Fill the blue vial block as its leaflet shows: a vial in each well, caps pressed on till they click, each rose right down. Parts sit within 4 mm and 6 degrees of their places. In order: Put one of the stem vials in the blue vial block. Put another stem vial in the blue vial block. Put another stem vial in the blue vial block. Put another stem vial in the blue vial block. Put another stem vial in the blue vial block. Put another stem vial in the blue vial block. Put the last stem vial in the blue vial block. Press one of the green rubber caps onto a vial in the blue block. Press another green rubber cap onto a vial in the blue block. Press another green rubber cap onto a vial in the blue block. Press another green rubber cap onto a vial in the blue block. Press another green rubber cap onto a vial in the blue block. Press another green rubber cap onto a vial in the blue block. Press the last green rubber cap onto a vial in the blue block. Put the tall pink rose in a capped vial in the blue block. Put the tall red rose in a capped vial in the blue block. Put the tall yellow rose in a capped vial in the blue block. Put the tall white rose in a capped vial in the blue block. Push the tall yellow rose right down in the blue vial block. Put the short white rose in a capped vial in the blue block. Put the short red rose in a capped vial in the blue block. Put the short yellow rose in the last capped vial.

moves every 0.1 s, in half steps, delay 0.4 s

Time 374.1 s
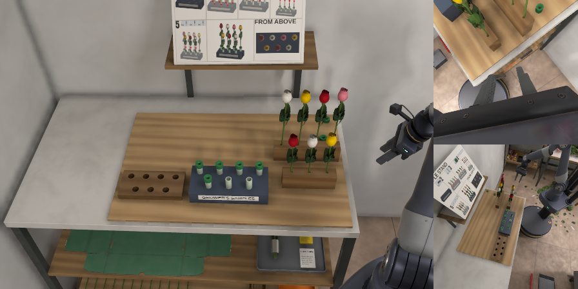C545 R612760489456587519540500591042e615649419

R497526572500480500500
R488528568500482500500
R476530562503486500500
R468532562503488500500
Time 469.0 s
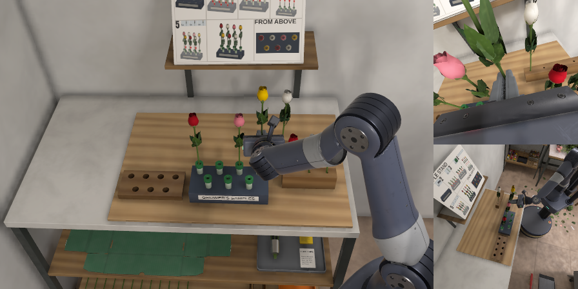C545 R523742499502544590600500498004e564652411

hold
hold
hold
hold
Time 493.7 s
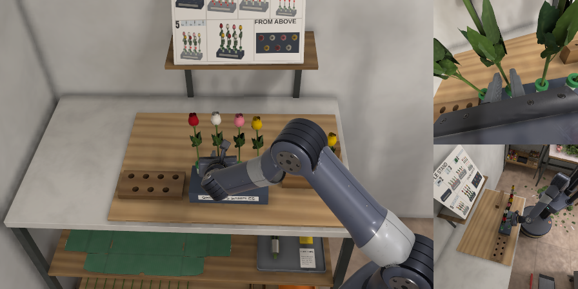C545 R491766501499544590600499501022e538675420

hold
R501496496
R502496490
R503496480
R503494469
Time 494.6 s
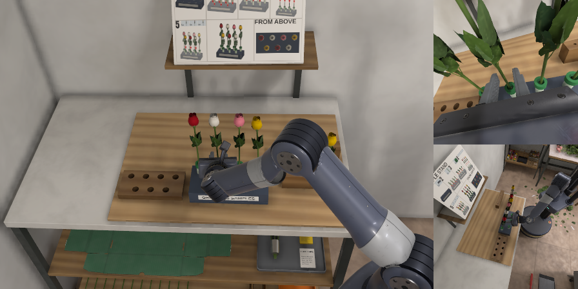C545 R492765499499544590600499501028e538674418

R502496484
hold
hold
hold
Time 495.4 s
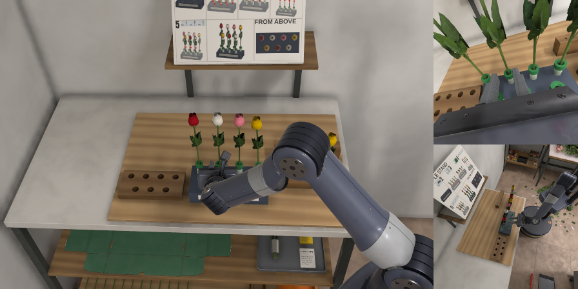C545 R492764489499544590600499501028e538671413

hold
hold
R511498497501500501500
R524498493503502500500
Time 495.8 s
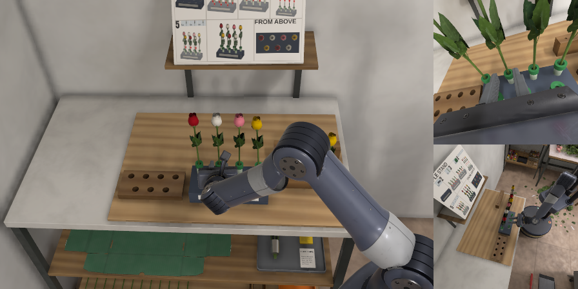C545 R492764489499544590600499501028e538671413

R544498488504504499500
R558498483506504497500
R564496483506506497500
R565494484507506496500
R565496487506506494500
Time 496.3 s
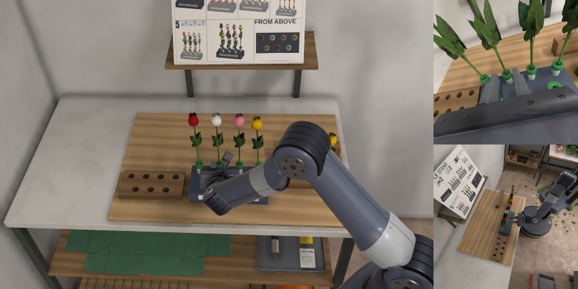C545 R495764488500543590600499500028e539670412

R564500491504506496500
R558506508
R548510523503502500500
R533510526
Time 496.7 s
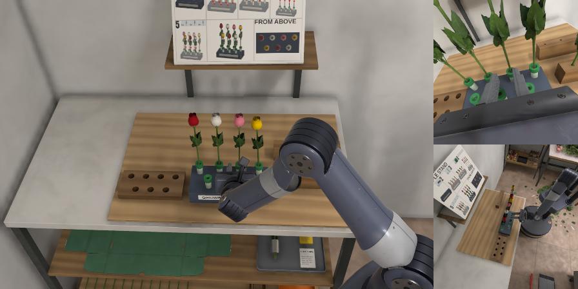C545 R507763485504539592600497497028e541667412

R522508517
R513502510
hold
hold
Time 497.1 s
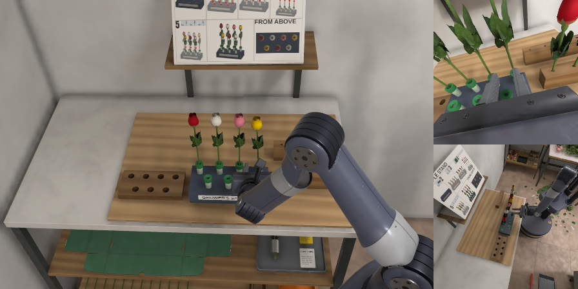C545 R519764487507536593600496494028e544666414

hold
hold
R503500503
R503500509
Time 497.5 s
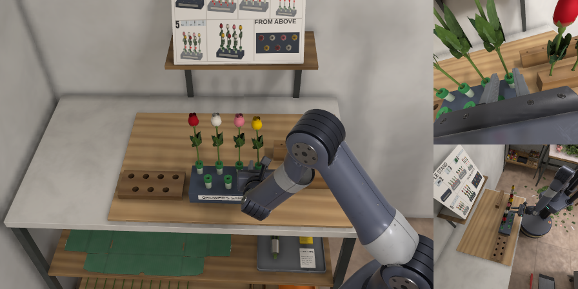C545 R522765489507536593600496494028e545667417

R504498518
R505498523
R507498527
R504498527
R504498521
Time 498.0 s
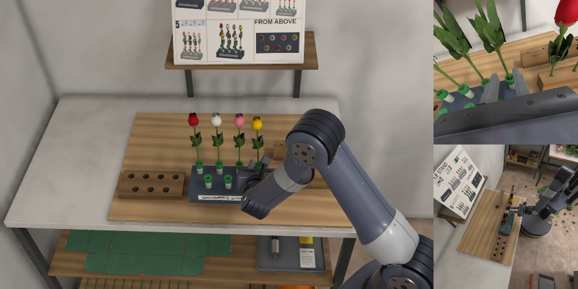C545 R522765492507536593600496494028e545667418

R504500513
R503500506
hold
hold
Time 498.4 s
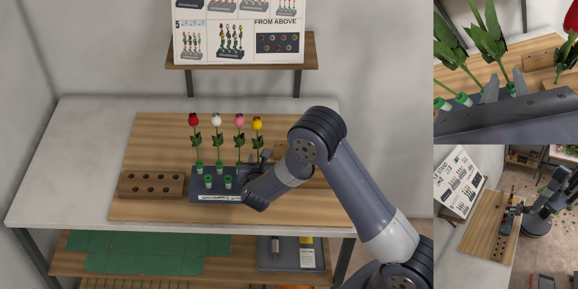C545 R522765497507536593600496494028e546668420

R503498500500500500472
hold
hold
hold
hold
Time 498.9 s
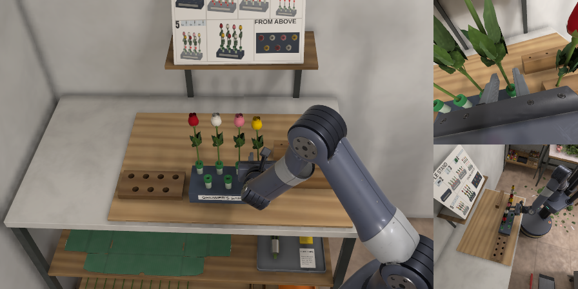C545 R522766498507536593600496494028e547668421

hold
hold
hold
hold
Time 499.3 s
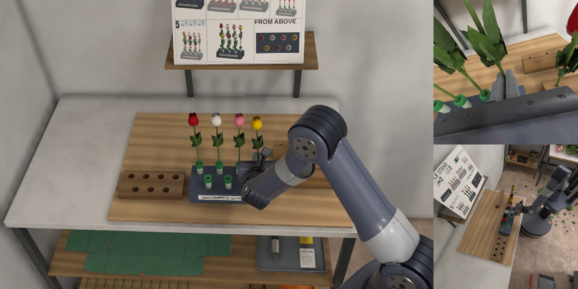C545 R522765498507536593600495494004e547668421

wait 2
R504498501499500501500
R506498503497500503500
R507500504496500504500
R504500504496500504500
R504500504496500504500
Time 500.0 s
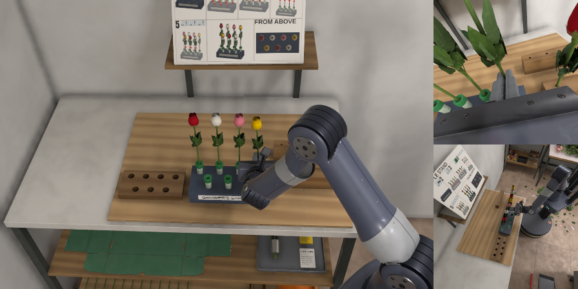C545 R522765498507536593600496494004e547668422

R503500503496500504500
hold
R503500500
hold
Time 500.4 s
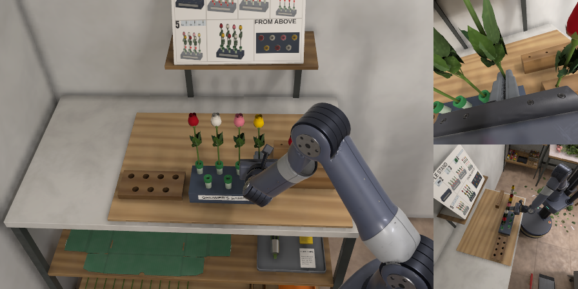C545 R523766499506539592600498494004e548667422

hold
R503500500500500500524
hold
hold
hold
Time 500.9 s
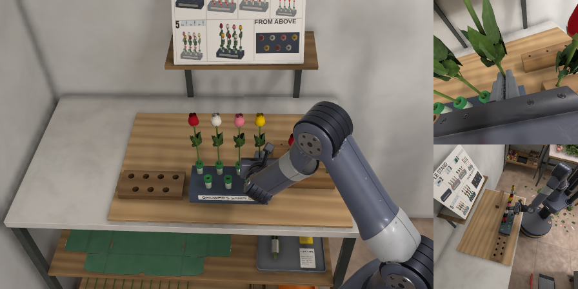C545 R523766499506541591600499494004e549666422

hold
hold
hold
hold
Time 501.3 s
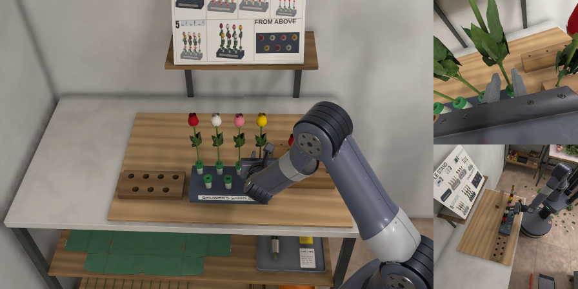C545 R523766499506541591600499494028e549666422

R501498496
R500496489
R500494477
R501492466
R498490460
R496492459
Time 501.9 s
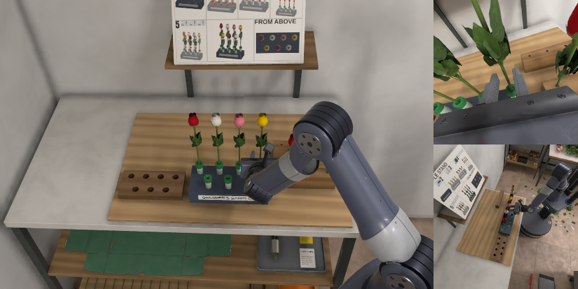C545 R523766499506541591600499494028e549666422

R498494463
R502494476
R502496487
hold
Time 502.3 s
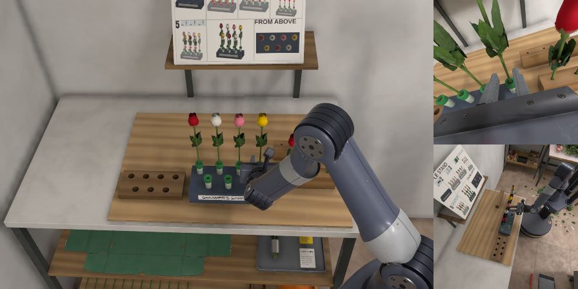C545 R523764493506541591600499494028e549664418

R501498499
hold
hold
R510500496500498500496
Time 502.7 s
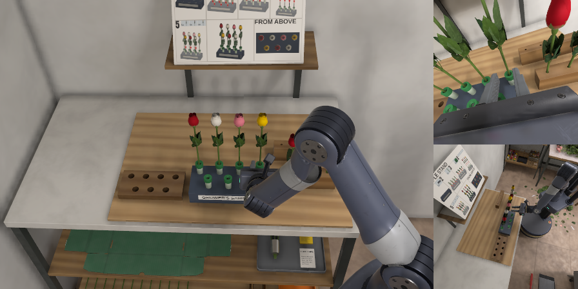C545 R523763487506541591600499494028e548663414

R521502490503498500500
R540504484506496500500
R557506478506494500506
R565508476507492502500
R568510476508494500500
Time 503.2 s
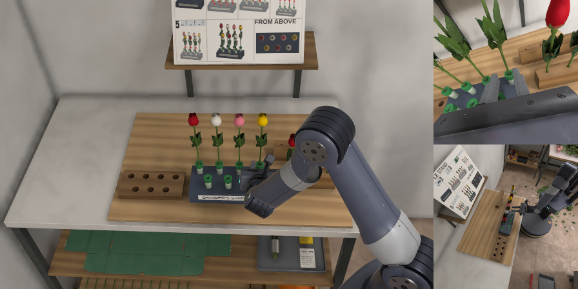C545 R523763487505541591600499495028e549662414

R570514483508494500500
R568518490506496500500
R571520493506498500500
R569520494506498500500
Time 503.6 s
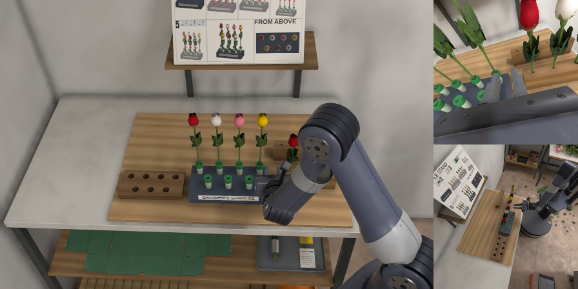C545 R534765482501537593600500499024e551661416

R567520497
R559520504503498500500
R545520518503498500500
R531520532503498500500
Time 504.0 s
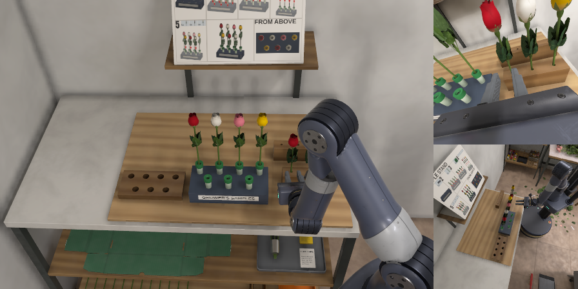C545 R549768480498532595600500502024e552665423

R514516531
R505510523
R500504511
hold
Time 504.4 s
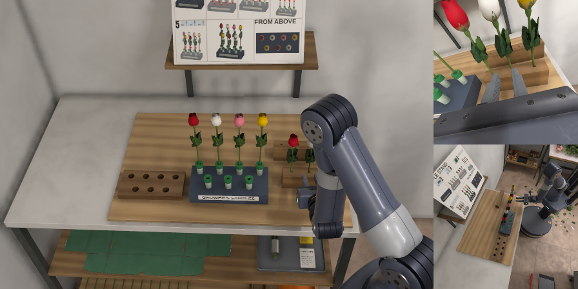C545 R561773481496530595600500504024e556672436

R501500499
hold
hold
hold
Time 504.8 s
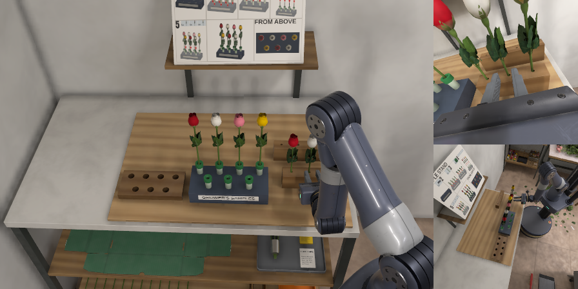C545 R563776487495529596600500505024e559675441

hold
R499500499
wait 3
R503500506
R503500514
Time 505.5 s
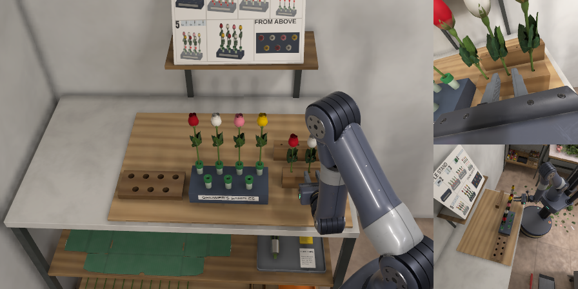C545 R562776487496529596600500505024e558675441

R502500523
R502498528
R502498531
R501498530
R501498524
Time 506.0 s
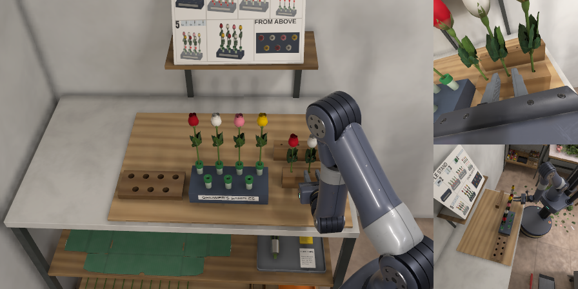C545 R563776488496529595600500505024e559675442

R503498514
R501500504
hold
hold
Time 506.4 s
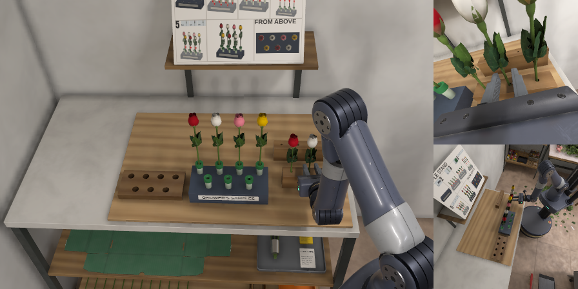C545 R563776495496529596600500505024e563675443

hold
R501500499500500500476
hold
hold
hold
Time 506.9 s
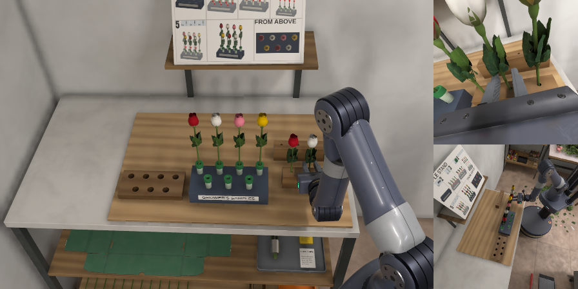C545 R563776497496529596600500505024e564675444

hold
R500498500
hold
hold
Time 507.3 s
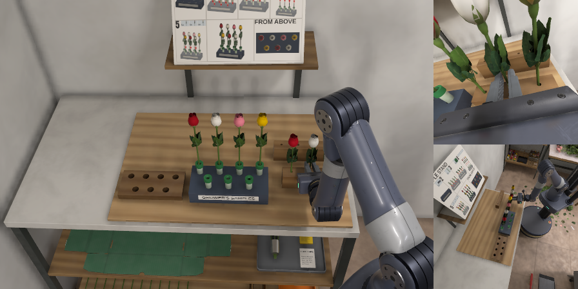C545 R563776497496529596600500505011e564675444

hold
hold
R501500499500500500514
R501500499500500500511
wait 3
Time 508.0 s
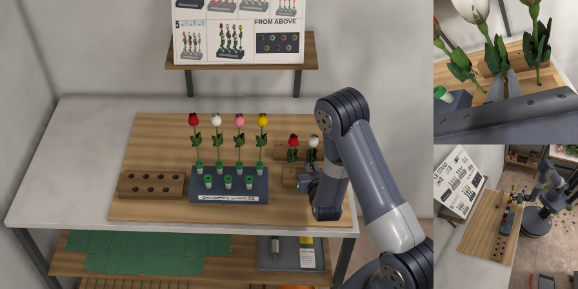C545 R563776497496529596600500505011e564675444

R503502500
R503506500
R500508500
R500508500
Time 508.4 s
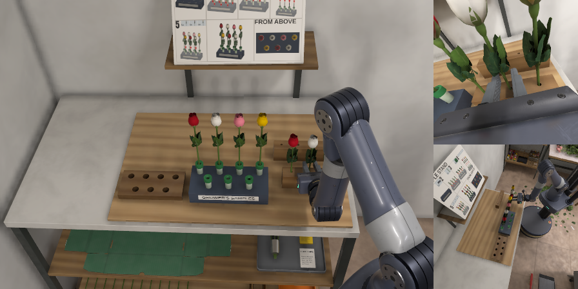C545 R563776497496529596600500505022e564675444

R501506499
hold
hold
hold
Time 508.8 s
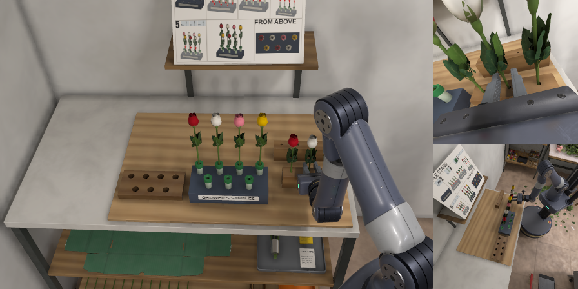C545 R563777497496529595600500505022e563676444

R500500500500500500478
hold
hold
hold
hold
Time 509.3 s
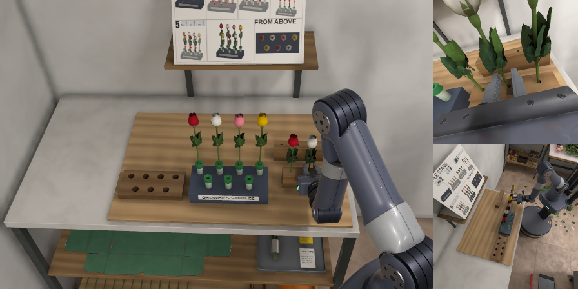C545 R563778497496529595600500505022e563677445

hold
hold
hold
hold
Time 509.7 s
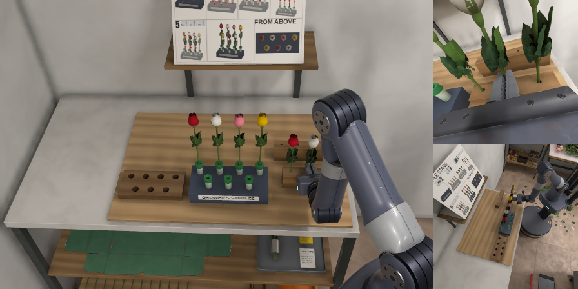C545 R563778497496529595600500505004e563677445

R501486499
R501472499
R501452499
R500436500
R500426497
R499426493
R495436483
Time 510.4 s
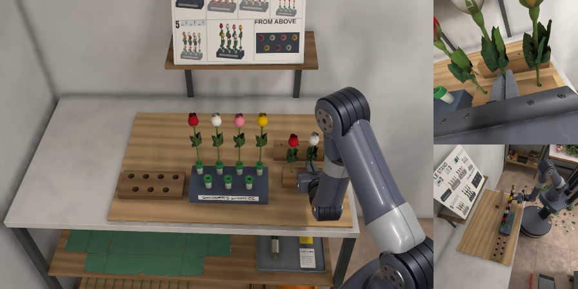C545 R563775497496529595600500505004e564674443

R489446472501502501500
R482458453
R476472443500502500500
R464480448
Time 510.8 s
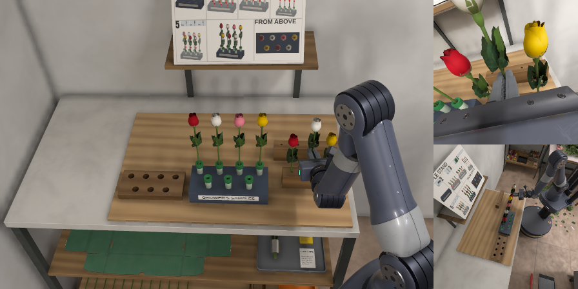C545 R562759496496529595600500505004e571660431

R454488461
R440490478
R431494492
R426496502
